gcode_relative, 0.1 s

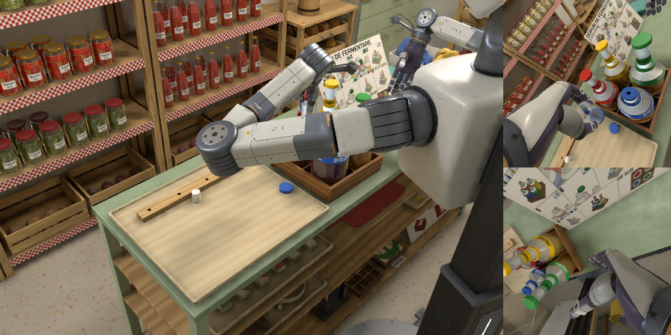R 576 -223 270, -58 75 -34, 37 -13 -92, 96, tips 15 -12 123, 21 106 124, 4 106 125, -13 107 122, -28 104 102. L 445 184 304, 0 0 -100, -96 28 0, 28, tips 15 -22 124, 24 -67 126, 6 -64 125, -10 -43 56, -22 -42 51. Base. Camera -550 753 963, 74 -30 -61, -37 -93 0

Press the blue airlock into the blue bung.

T2 G91 G1 X0.0 Y-19.4 Z0.7 A0.0 B0.1 C-0.5 S13.5
T2 M100 (middle) 0.0 0.0 1.0
